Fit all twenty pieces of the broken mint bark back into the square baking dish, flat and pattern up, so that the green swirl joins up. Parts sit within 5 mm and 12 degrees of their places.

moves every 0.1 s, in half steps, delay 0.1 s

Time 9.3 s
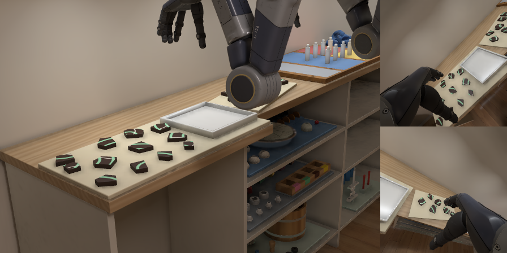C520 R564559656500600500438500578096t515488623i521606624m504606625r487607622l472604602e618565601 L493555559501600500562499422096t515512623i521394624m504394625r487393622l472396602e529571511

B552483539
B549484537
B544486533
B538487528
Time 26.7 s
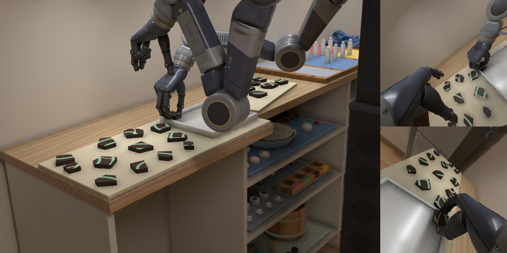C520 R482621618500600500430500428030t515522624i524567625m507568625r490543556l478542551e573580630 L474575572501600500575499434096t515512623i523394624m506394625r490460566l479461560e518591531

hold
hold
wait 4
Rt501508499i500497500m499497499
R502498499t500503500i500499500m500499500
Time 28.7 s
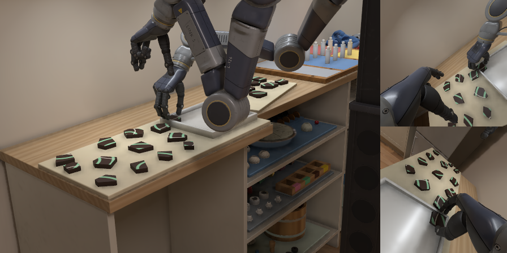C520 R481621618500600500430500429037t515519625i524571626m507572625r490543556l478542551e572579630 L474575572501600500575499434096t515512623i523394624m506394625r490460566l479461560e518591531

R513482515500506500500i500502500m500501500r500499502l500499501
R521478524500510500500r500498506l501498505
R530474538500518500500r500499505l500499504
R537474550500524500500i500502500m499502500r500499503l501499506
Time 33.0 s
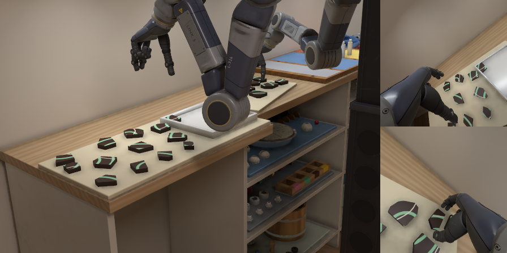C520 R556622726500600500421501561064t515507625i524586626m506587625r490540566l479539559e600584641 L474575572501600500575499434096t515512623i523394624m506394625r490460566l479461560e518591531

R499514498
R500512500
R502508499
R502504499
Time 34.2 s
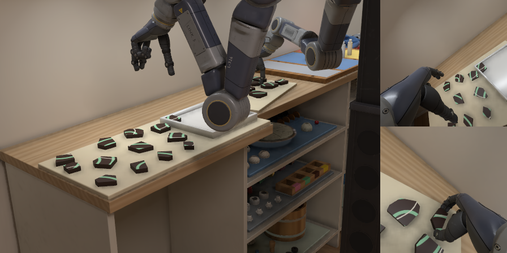C520 R555625727500600500421500562054t515510625i524580626m506579625r490540566l479539559e600584640 L474575572501600500575499434096t515512623i523394624m506394625r490460566l479461560e518591531

Ri500501500m500498500
Rt500504500i500498500
Rt501509499i500495499m500498499r500500497l500500497
Rt501508499m500497499l501500497
Ri499495500m500495499r500500497
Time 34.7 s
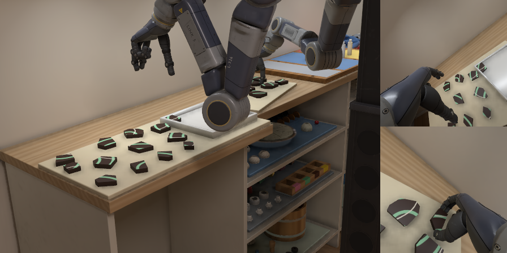C520 R555625727500600500421500562053t515511625i524579625m506578625r490540564l479539558e600584640 L474575572501600500575499434096t515512623i523394624m506394625r490460566l479461560e518591531

Rt500507500r500500497l501501498
Rl500500498
R500496497r500500497l500500498
R499492496r500500497l500500498
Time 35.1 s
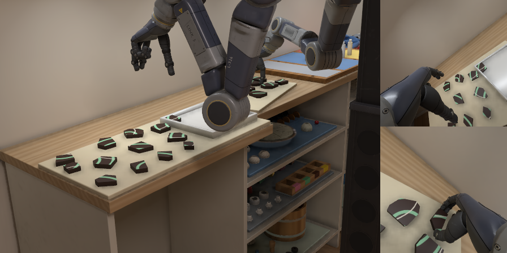C520 R555625727500600500421500562053t515510625i523578626m506577625r491540561l479540555e600584640 L474575572501600500575499434096t515512623i523394624m506394625r490460566l479461560e518591531

R496486493
R491476484
R484470472500498500500m500497499r499501499l500501499
R474468457
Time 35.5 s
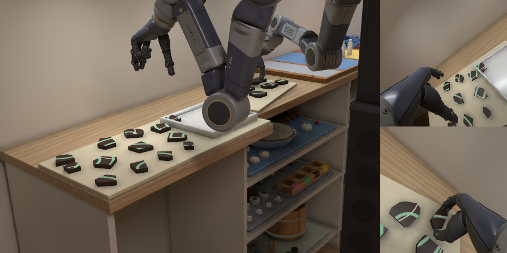C520 R554621724500600500421500562053t515510625i523578626m506577625r491540559l479540553e600585639 L474575572501600500575499434096t515512623i523394624m506394625r490460566l479461560e518591531

R464470442
R459474430i500496499r500502499
R455478423
R453482420
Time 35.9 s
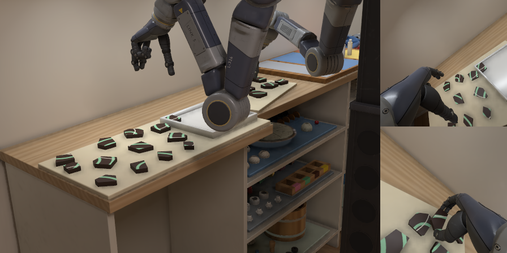C520 R545616711500600500421500561052t515510625i524578626m506577625r490542558l479541552e600589630 L474575572501600500575499434096t515512623i523394624m506394625r490460566l479461560e518591531

R451484421
R451486421
R448486421
R450486419
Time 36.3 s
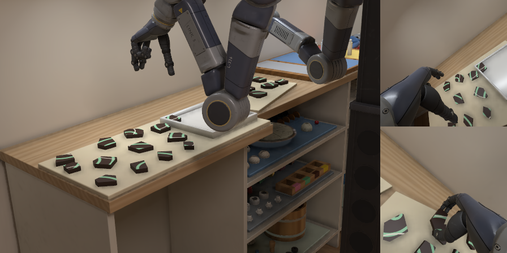C520 R534612694500600500421500561052t515510625i524578625m506577625r490543557l479541552e600591623 L474575572501600500575499434096t515512623i523394624m506394625r490460566l479461560e518591531

R451490418
R451494418
R451494418
R450496419
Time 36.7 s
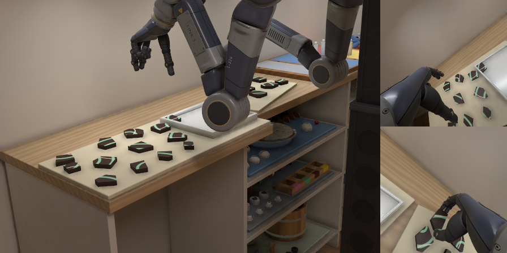C520 R523610676500600500421500561052t515510625i524578625m506577625r490543557l479541552e600592618 L474575572501600500575499434096t515512623i523394624m506394625r490460566l479461560e518591531

R450498419
R447500419
R447500419
R450502419
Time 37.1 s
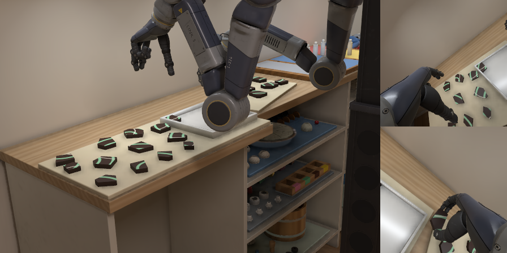C520 R511610658500600500421500561052t515510625i524578625m506577625r490543557l479541552e597592617 L474575572501600500575499434096t515512623i523394624m506394625r490460566l479461560e518591531

R453506420e479494510
R451508421
R451510424
R455514425
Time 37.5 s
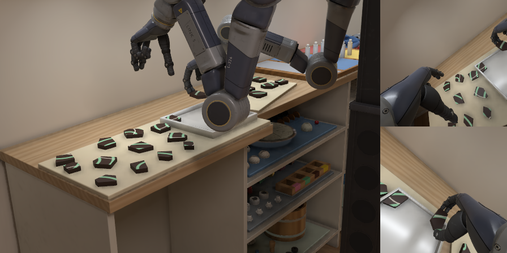C520 R499612641500600500421500561052t515510625i524578625m506577625r490543557l479541552e591591618 L474575572501600500575499434096t515512623i523394624m506394625r490460566l479461560e518591531

R461518433t499508499i500497500
R470520447
R479520463
R489518478
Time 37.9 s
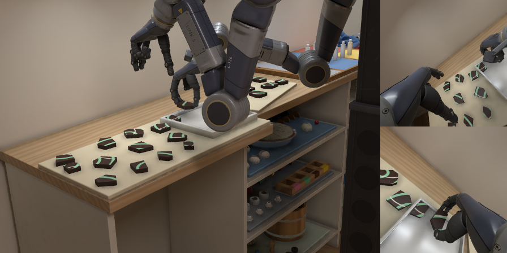C520 R491616627500600500421500561052t514511624i524579625m506577625r490543557l479541552e586589618 L474575571501600500575499434096t515512623i523394624m506394625r490460566l479461560e518591531

R496514493
R502506499
hold
hold
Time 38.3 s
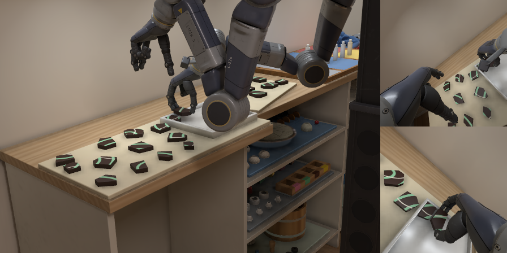C520 R490619625500600500421500561052t514511624i524579625m506577625r490543557l479541552e586589617 L474575572501600500575499434096t515512623i523394624m506394625r490460566l479461560e518591531

hold
Rt501508500
hold
R504500502
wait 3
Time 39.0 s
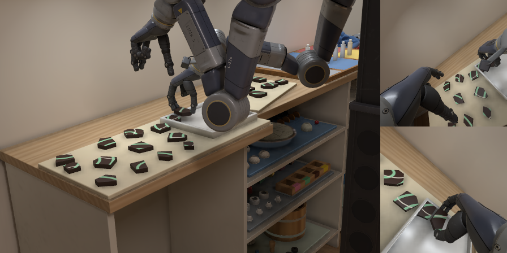C520 R490619626500600500421500561052t514511624i524579625m506577625r490543557l479541552e587589617 L474575572501600500575499434096t515512623i523394624m506394625r490460566l479461560e518591531

hold
R503502500
R503504500
R503506500
R501506502t502507500
R501504502
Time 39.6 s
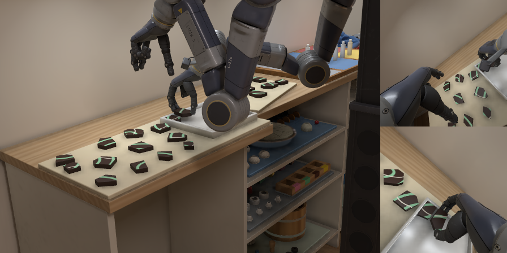C520 R490620626500600500421500561052t514511624i524579625m506577625r490543557l479541552e587590617 L474575572501600500575499434096t515512623i523394624m506394625r490460566l479461560e518591531

hold
R502500499
R500500500
R497498500
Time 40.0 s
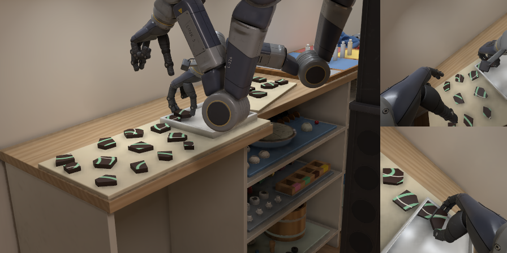C520 R489621626500600500421500561052t516510625i524579625m506577625r490543557l479541552e587590617 L474575572501600500575499434096t515512623i523394624m506394625r490460566l479461560e518591531

R497498500
R499500498
hold
Rt499508499
hold
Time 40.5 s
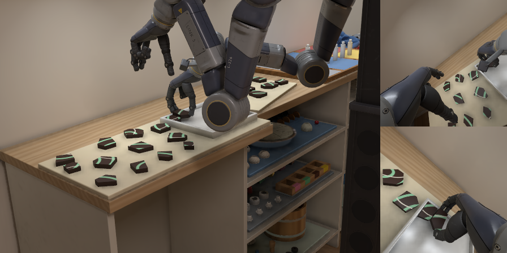C520 R489621626500600500421500561052t516510625i524579625m506577625r490543557l479541552e586589618 L474575572501600500575499434096t515512623i523394624m506394625r490460566l479461560e518591531

hold
hold
R502498499
R500498497500498500500
R500498497
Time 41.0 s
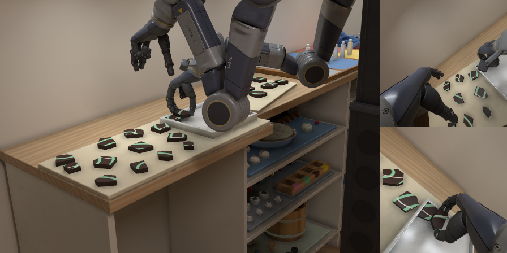C520 R489621626500600500421500561052t514511624i524579625m506577625r490543557l479541552e586589618 L474575572501600500575499434096t515512623i523394624m506394625r490460566l479461560e518591531

hold
R502498499
Rt501506500m500498500
Rt500502500i500499500m500499500
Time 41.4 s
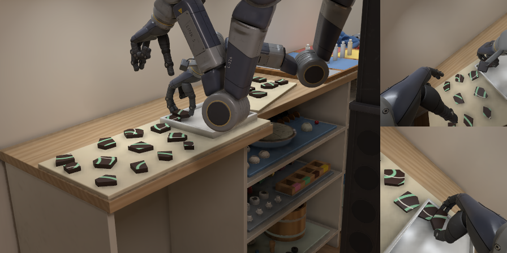C520 R488621625500600500420500560052t514511624i524579625m506577625r490543557l479541552e586589618 L474575572501600500575499434096t515512623i523394624m506394625r490460566l479461560e518591531

Rt500499500i500501500m500501500
Rt500498500i500502500m500502500
Rt500497500i500504500m500504500
Rt500496500i500507500m500508500r500500502l500499502
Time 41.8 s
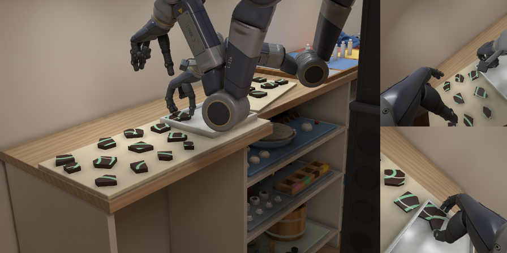C520 R488621625500600500420500560055t514509624i524580626m507579625r490543557l479541552e586589618 L474575572501600500575499434096t515512623i523394624m506394625r490460566l479461560e518591531

Rt500498500
Rr500497504l500499505
Rt501500500m500502500r500499504
Rl501499504
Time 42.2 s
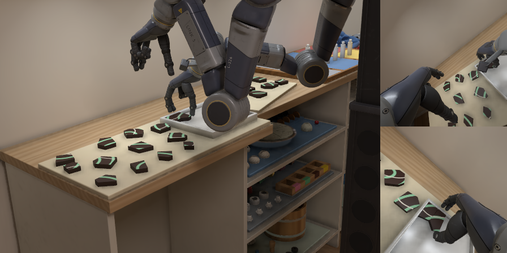C520 R488621625500600500420500560065t514507624i524586626m507586625r490541561l478540556e586589618 L474575572501600500575499434096t515512623i523394624m506394625r490460566l479461560e518591531

Rr500500502l500500502
Rr500500502
Rr500500502l500500501
Rr500500502
hold
R503498500r500499501
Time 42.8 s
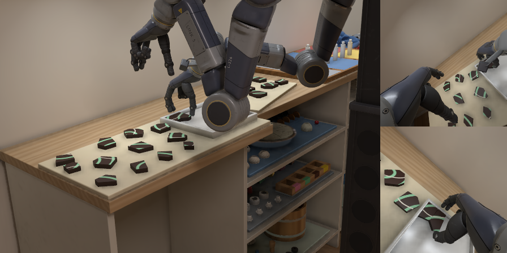C520 R488621625500600500420500560065t515506624i524586626m507587625r490541565l478539559e586589618 L474575572501600500575499434096t515512623i523394624m506394625r490460566l479461560e518591531

R504494502
R505488503
R512480514
R519476526
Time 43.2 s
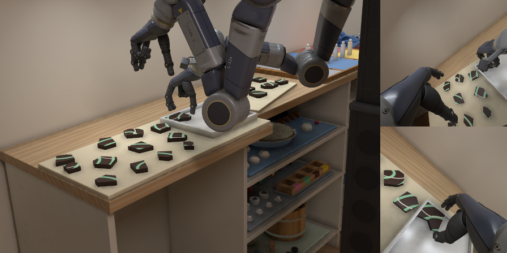C520 R489618627500600500420500560065t515506624i524586626m507587625r490540566l478539559e586589618 L474575571501600500575499434096t515512623i523394624m506394625r490460566l479461560e518591531

R528476539500502500500
R536478551500504500500
R543482560500504500500
R548484569500504500500
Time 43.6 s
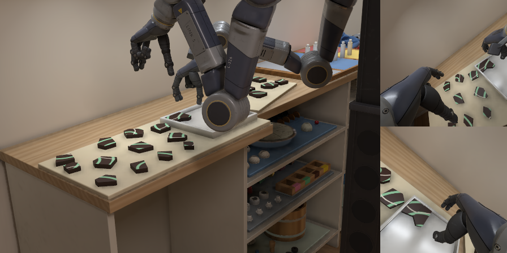C520 R496614638500600500422500562065t515506624i524586626m507587625r490540566l478539559e591591618 L474575572501600500575499434096t515512623i523394624m506394625r490460566l479461560e518591531

R551486575500506500500
R552486579500506500500
R552488577500504500500
R552490574500504500500
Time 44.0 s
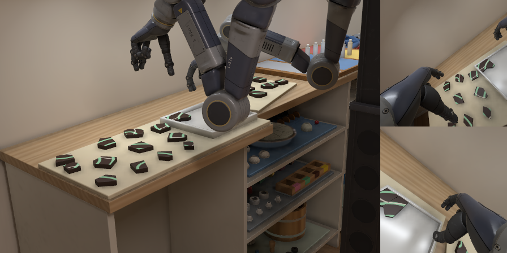C520 R508611655499600500424500565065t515506624i524586626m507587625r490540566l478539559e596592618 L474575572501600500575499434096t515512623i523394624m506394625r490460566l479461560e518591531

R551494575500504500500
R550494578502506499500
R552496577
R552496577500504500500i500501500
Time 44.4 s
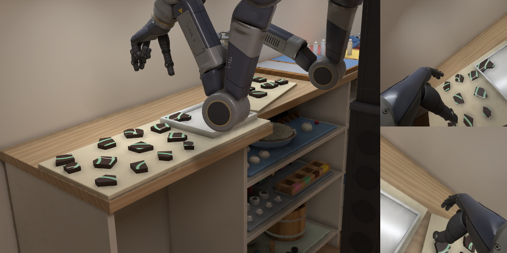C520 R519610672500600500426500568065t515506624i524586626m507587625r490540566l478539559e599592619 L474575572501600500575499434096t515512623i523394624m506394625r490460566l479461560e518591531

R550498578500506500500
R549500579500506500500
R549502579500504500500
R550502578500504500500
